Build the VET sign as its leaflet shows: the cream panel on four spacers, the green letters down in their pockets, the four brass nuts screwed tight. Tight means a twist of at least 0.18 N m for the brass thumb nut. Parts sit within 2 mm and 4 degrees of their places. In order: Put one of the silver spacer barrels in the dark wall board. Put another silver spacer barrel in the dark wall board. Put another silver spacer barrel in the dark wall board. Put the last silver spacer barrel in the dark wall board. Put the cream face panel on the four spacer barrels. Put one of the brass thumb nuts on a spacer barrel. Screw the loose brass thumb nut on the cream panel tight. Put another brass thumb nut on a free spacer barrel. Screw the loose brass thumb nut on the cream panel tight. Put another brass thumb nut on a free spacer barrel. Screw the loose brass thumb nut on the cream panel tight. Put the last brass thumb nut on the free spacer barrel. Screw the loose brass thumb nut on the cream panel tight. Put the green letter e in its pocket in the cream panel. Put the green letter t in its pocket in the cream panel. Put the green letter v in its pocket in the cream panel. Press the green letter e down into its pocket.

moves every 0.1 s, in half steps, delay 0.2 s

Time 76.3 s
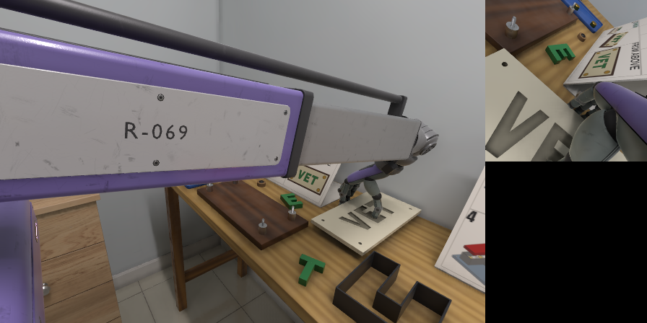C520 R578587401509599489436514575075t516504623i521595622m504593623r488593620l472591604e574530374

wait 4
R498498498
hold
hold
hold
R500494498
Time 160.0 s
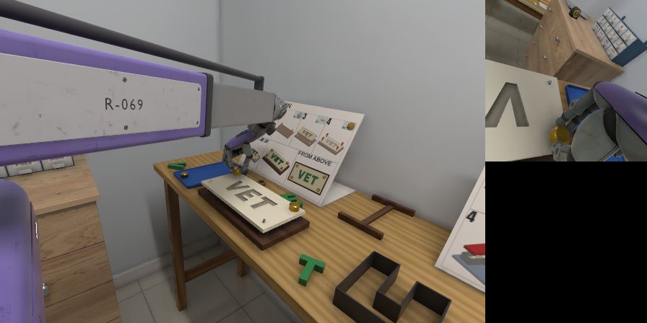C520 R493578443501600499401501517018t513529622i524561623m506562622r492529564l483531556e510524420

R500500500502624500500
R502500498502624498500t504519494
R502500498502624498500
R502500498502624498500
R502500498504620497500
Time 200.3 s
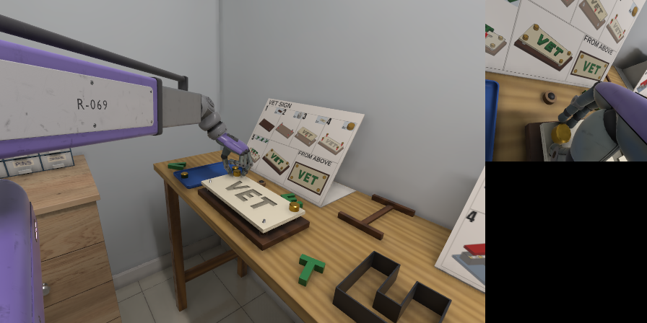C520 R494580443499600499599501514031t515524622i523570623m506570623r492531578l482532570e463525411

R502496498504426499500t500502500i500499500m500498500
R502496498504458499500t500505500i500496500m500494500
Rt500509500i500492500
Rt500505500i500496500m500494500
Rt500499500i500495500m500495500
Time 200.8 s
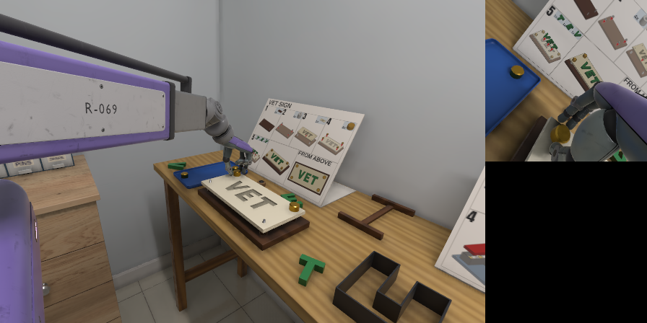C520 R494580443500600500579500562023t515528622i523566623m506566623r492531578l482532570e468525398

Rt501509497i500496499m500495498r500500499
Rt503526489i498487496m500488494r500499496l501500497
Rt504532486i498485496m499486493l502499496
Rt503530487r500499496
Rt503531486i498485496m499485493r500499496l502499496
Rt504533484i497484495m500484492r500499496l501499496
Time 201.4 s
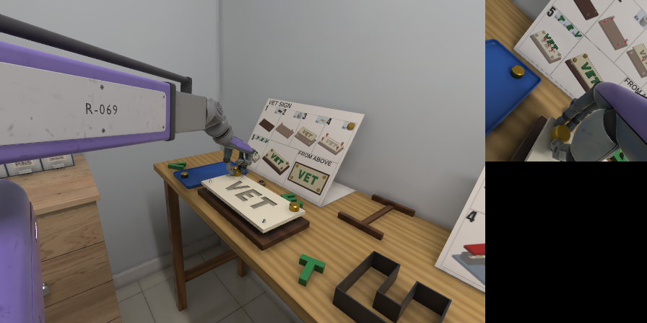C520 R494580443500600500579500562017t515530622i524562623m506563623r492531575l483531567e468525398

Rt504534483i497483495m500483492r500499496
R502496498500506500500t504533483i497484495r500499496l501499496
R502498498500544500500t504530485i497486495m499485493r500499496l501500497
R500498498498586500500t503527488i497488496m499487494r500499496l501500497
R500496498498612500500t503523490i497489497m499489495r500499496
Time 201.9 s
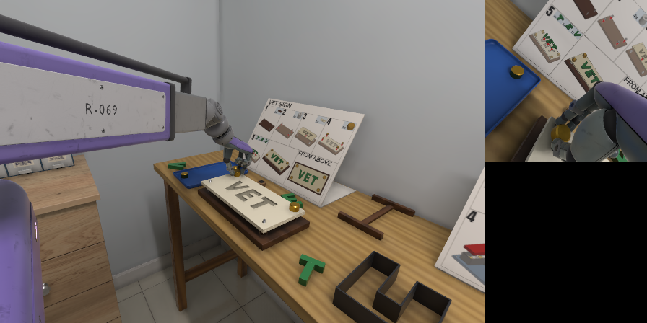C520 R494580443500600501588500547016t515531621i524562623m506563623r492529569l484530560e467525400

R502496498500610500500t502517494i498492498m500491497
R502496498500574500500t502506498i499497499m500497499r500501500l500500501
Rt502500500i500499500m500499500r500501502
R500496498498508500500t504500500i500501500m500500499
R500496498t504500500i500501500
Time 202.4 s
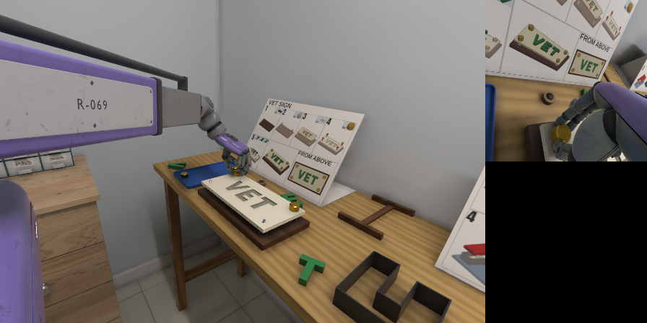C520 R494580443500600501599500487019t511529622i524563623m506564623r492529569l484530559e462525417

Rt503500500i500501500m500501500
Rt502498500i500504500m500503500
Rt501494500i500510500m500507500r500500502l500500503
Ri500507500r499501503l499501505
Rt500497500i499503499m500503500r499500504
Rt500501500i499499499r499501503l499502506
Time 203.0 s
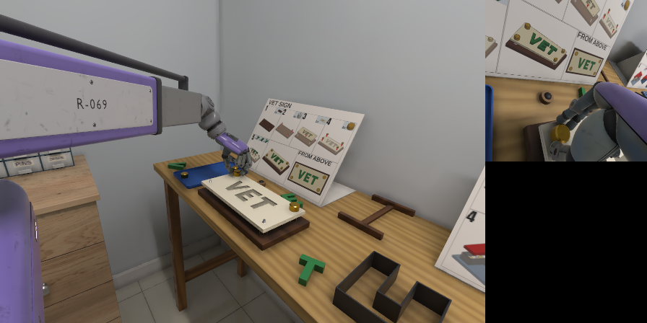C520 R494580443500600500599500486030t515525622i524570624m506569623r492529571l483530561e462525418

Rr500501503
Rt500501500r500501503l500502504
Rr500501503
Rl500501502
Rl500500502
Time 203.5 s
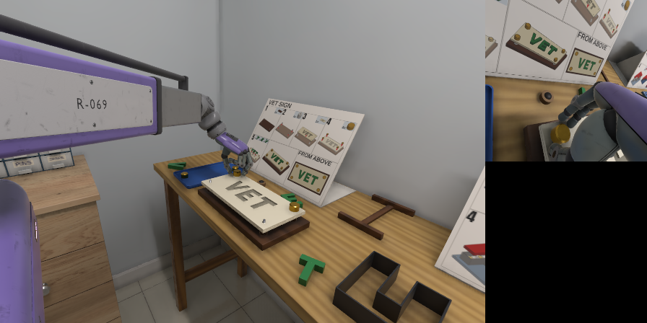C520 R494580443500600500599500486031t515524622i523571623m506571623r491531578l482532570e462525418

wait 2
R500500498500456500500l500500501
R500500498500410500500
R499498494500384500500
R501496496502388500500t500501500i500499500m500498500
R502494498504426499500t500505500i500496500m500495500
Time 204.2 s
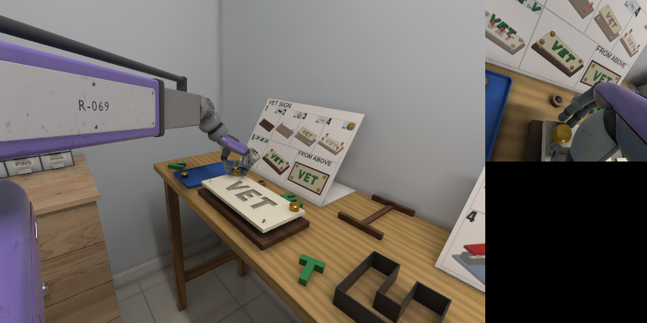C520 R493580443500600499591501542031t515525622i523571623m506571623r491531578l482532570e464525406

R502494498504466499500t500508500i500492500m500492500
Rt500504500i500491500m500495500
Rt500499500i500495500m500495500
Rt500508497i500497499m500496498r500500499
Rt502525490i498489497m500488495r500499496l501500497
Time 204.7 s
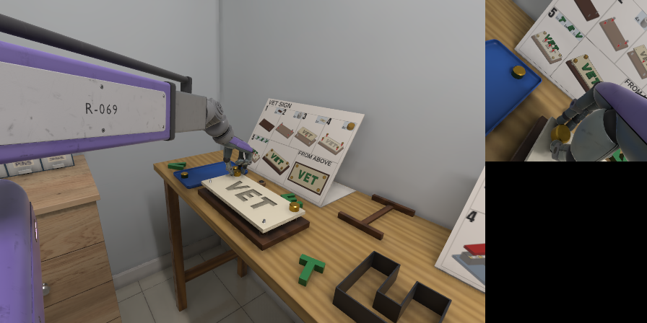C520 R494580443500600500578500562021t515528622i524564623m506565623r491531578l482532570e468525398

Rt504533485i498485495m499484492l502499496
Rr500499496
Ri498485496m499484493r500499496l502500496
R502496498r500499496l502499496
Rt503529486i497486496r500499496
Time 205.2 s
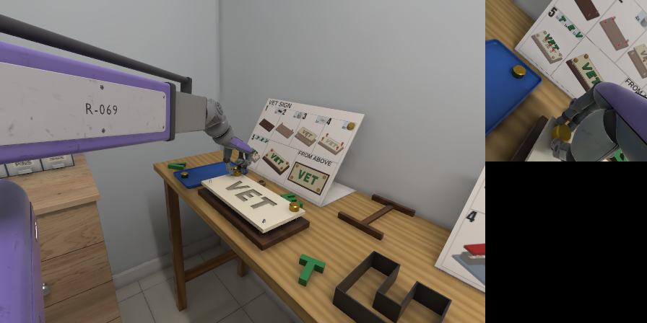C520 R493580443500600500578500562016t516531621i524562623m505563622r492530574l483531565e468525398

R502496498500508500500t503527488i497487496m501486494r500499496l501499496
R502498498498544500500
R502498498498586500500t503528487r500499496l500500497
R502498498500612500500t502521491i498491497m499489495r500499496l500500498
R501496496500612498500t503515495i499494499m498491497
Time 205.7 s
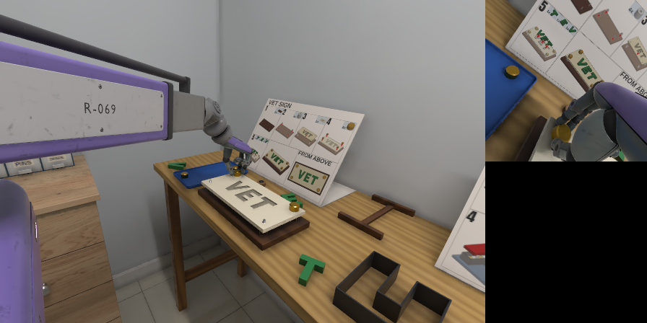C520 R494580443499600500592501539017t514531621i524562623m508564623r492529570l484530560e465525404

R501496496500576498500t503505499i499498500m499496499r500500501l500500501
R499496496500534500500t504499500i500501500m500499499r500501502
R499498496500508500500m501500500
Rt504500500i500501500m501500500
R500498498498500500500t502500500i499501500m500501500
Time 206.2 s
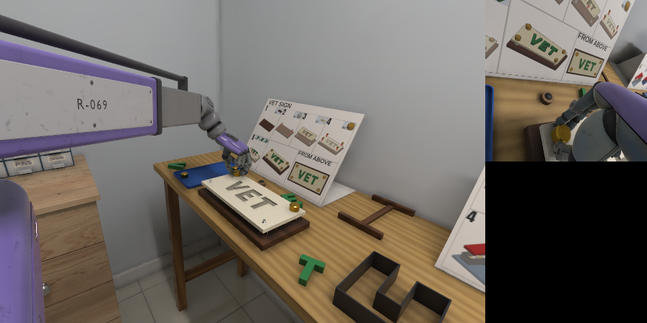C520 R494580443500600501599500487021t512529622i525563623m507566623r492529570l483530560e462525417

Rt501498500i499503500m500503500
Rt501494500i499508499m500506499r500501503l500500502
Ri500509499m499505500l500500505
Rt501497500i500505500m499502500l499501508
Rt501500500i500500501r499501503l499501504
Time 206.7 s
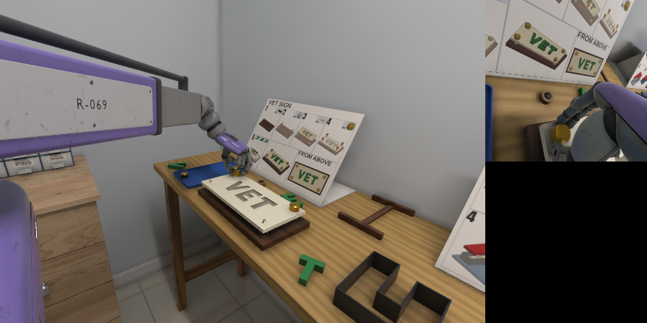C520 R494580443500600500599500487033t514523622i524572622m507571623r492530573l483530563e462525418

R500498498i500498500r499501503l500500503
Ri500498500r500501503l500501502
Rr500501503l500501502
Rt500501500l500501502
Rl500501503
R500498498500476500500
R500498498500434500500l500501502
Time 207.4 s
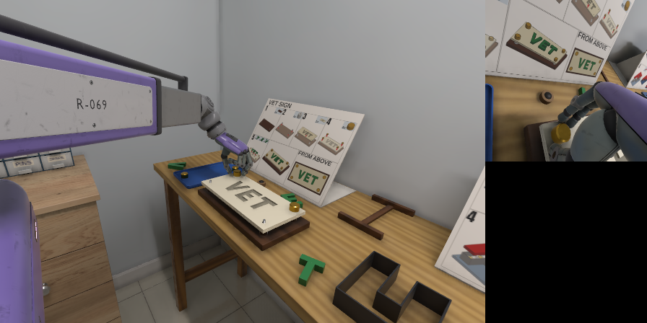C520 R494580443500600500599500487031t515524622i524570623m506571623r491531578l482531568e461525418

R501496496502398502500
R501496496502384502500
R501494496502406500500t500503500i500496500m500496500
R502496498504446497500t500506500i500492500m500493500
Rt500509500i500494500m500490500
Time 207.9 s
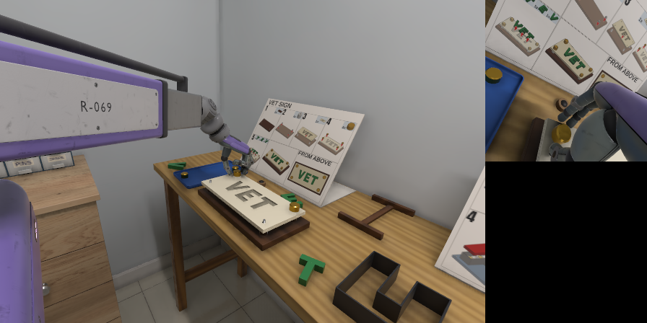C520 R494580443499600499586501550031t515525622i524570623m506571623r491532578l482532570e467525400

R502498498t500509500i500494499m500494500
Rt500506498i499496499m500496498
Rt503523490i498487497m499488494r500499496l501500498
Rt505537479i497479493m499479489l501499496
Rt506541476i496477492m499478488r500499496l502499496
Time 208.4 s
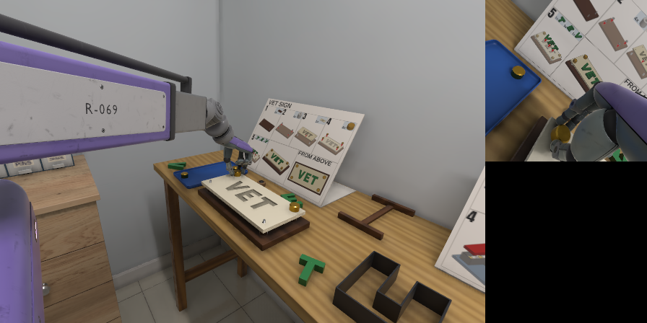C520 R494580443500600501578499562020t515529622i524563623m507565623r491532578l482532570e468525398

Rt505539478m498478489r500499496l502499496
Rt506541475i495477491m498476487r500499496l502500496
Rt507538478i499475491m505477489r500499496l501499496
Rt506536480i498477492m504478489r500499496l501499496
R498496498500524500500t505533482i495481493m500479490r500499496l500499496
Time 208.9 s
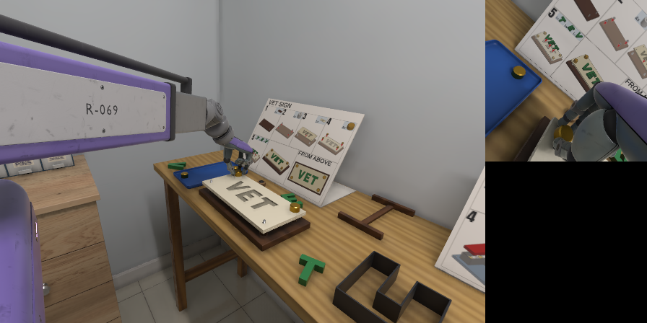C520 R494580442500600501578499562014t515533621i525560622m503564623r492530573l484531563e468525398

R498496498498566502500t504528487i498483495m498482492r500499496
R496496501500602502500t502522491i495489497m498486494r500499496l500500498
R500496498500618500500t504518493i495491498m499486495r500500496l500501498
R501496496500596498500t504509497i498497499m500492497r500500499l500501500
R501496496498554498500t500497501i502505501m499500500r500500503l500500502
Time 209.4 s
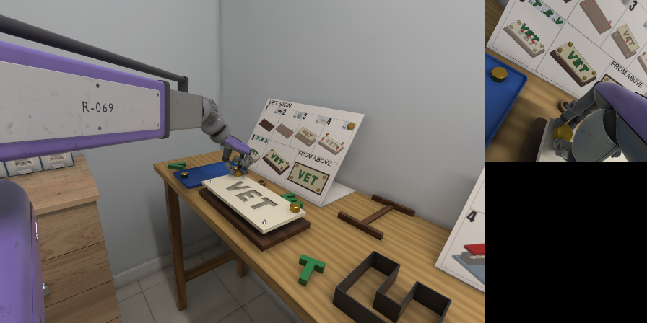C520 R493580443499600501598501521011t513534620i524556622m506565623r492528568l483530558e462525411

Rt499497501i503507502m500500499r500500503
Rt499497500m500500499r500500503
Ri501504501l500500501
Rt499499500m500499500
R498498498500500500500t499495500i500505501m499503500r500501500l500500501
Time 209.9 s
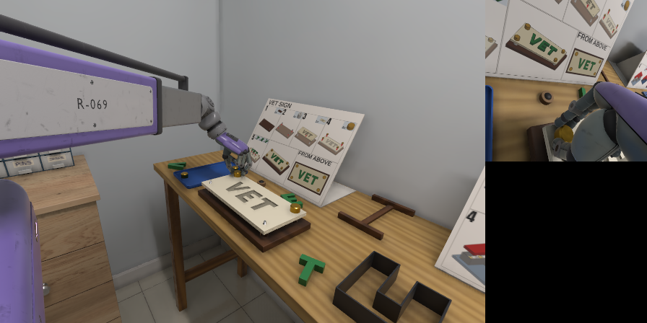C520 R494580443500600500599500487018t515531621i526560622m507568624r492529570l483530560e462525418

Rt500492500i499510500m499506499r500501504l500501506
Rt500493500i499509500m499507498r500502505l499501507
Rt501497501i498505500m500503499r499502505
Rt501500501m501499500r499501503l500500504
Rm501497501r500501502l500501502
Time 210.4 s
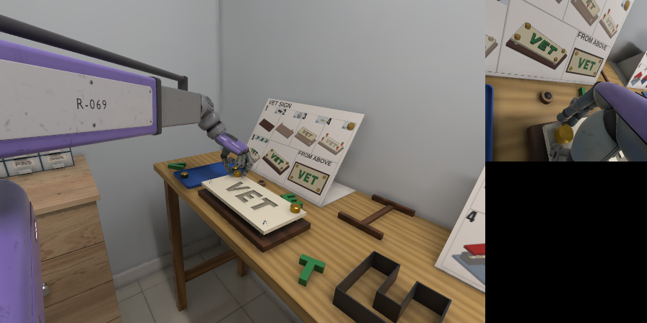C520 R494580443500600500599500487034t514523622i524571623m506575623r491531576l482531567e461525418

Rm500496500r500500502l500501502
Rl500501502
Rl500501503
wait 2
R500476498500498500500t500497500i500503500m500503500
R496458499502494500500r500500499
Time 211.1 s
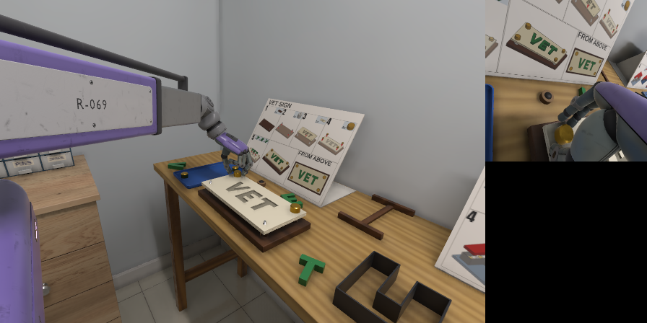C520 R494580443500600500599500487032t515524622i524571623m506571623r491531579l482532570e461525418

R484460503508480498500
R471478508512464498500
R454494513515444493500
R440502518518428490500
R433506520518418488500
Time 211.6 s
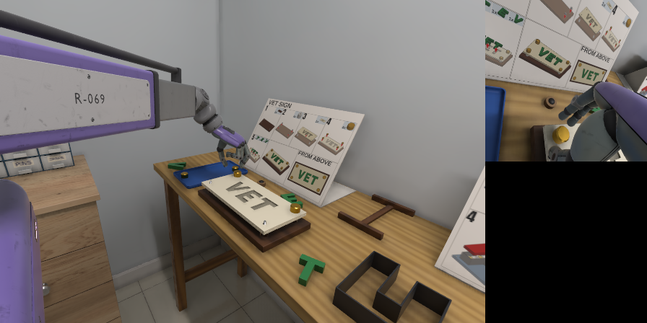C520 R488574445501600506600498509037t515521622i524574623m506574623r491531579l482532570e457521410

R431506522514414487500
R429508522509414486500
R429510524505414485500
R429512524501414485500
R429512524495414487500
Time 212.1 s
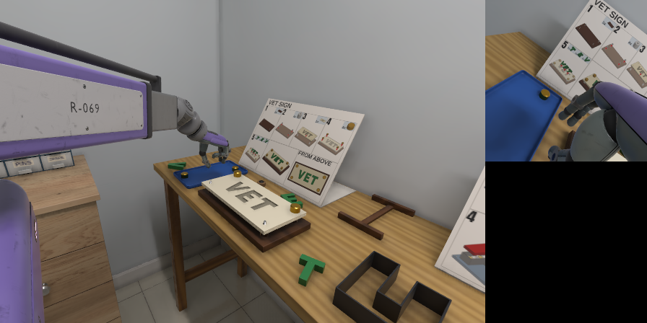C520 R470576452504598517563484576037t515521622i524574623m506574623r491531579l482532570e451526396

R431512524492414489500
R433514523486414493500
R432516526483414495500
R434514525482418500500
R443512522482430502500
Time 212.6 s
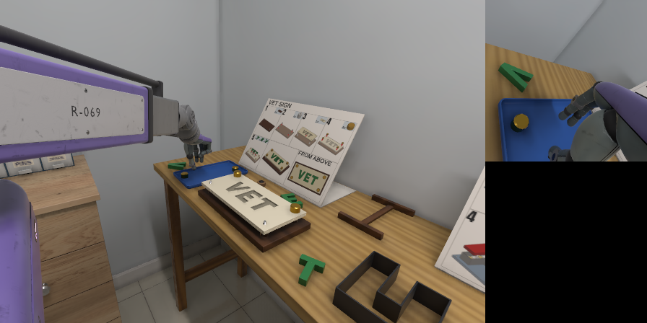C520 R455580457503599510504490599037t515521622i524574623m506574623r491531579l482532570e453527399

R460508516485448505500
R477504507491470504500
hold
hold
hold
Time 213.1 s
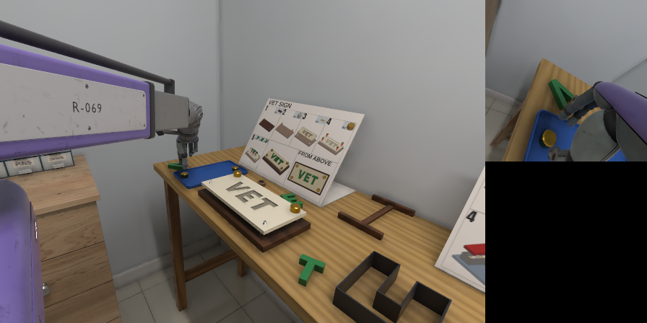C520 R445582460501600500467500594037t515521622i524574623m506574623r491531579l482532570e455527410

R500520502
R501540504
R500548502
R500536500
R500522498
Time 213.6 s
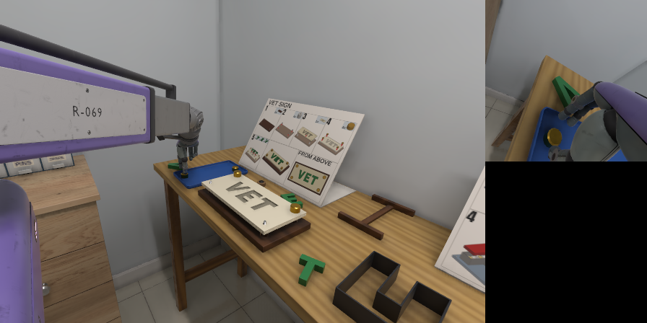C520 R445588461500600500467500594037t515521622i524574623m506574623r491531579l482532570e455532411

R500508498500500502500
hold
R502496498t500503500i500495500m500498500
Rt500506500i500491500m500495500
hold
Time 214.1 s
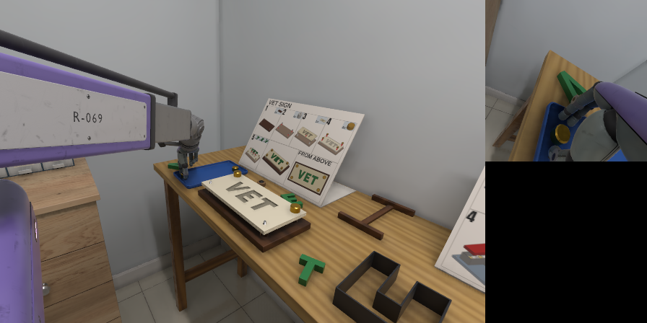C520 R445591461499600500467500594037t515522622i524573623m506574623r491531579l482532570e455535411

Rt500505500i500491499m500495500
Rt500504500i500492499m500495500
Rt500504500m500495500
Rt500500499i499500500m500495500
Rt500500499m500495500
